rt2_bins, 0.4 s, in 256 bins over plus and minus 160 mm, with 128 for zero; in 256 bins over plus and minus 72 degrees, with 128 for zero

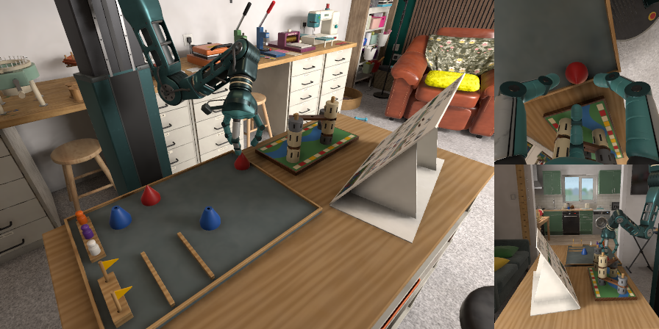R 427 7 87, 0 0 -100, -37 93 0, 57, tips 0 -37 153, 32 18 152, -32 18 152. Base. Camera 829 -546 470, -47 68 -56, 83 56 -2

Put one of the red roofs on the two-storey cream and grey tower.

0 129 129 96 128 128 128 161 128 130 128 126 127 128 130 127 128 128 128 128
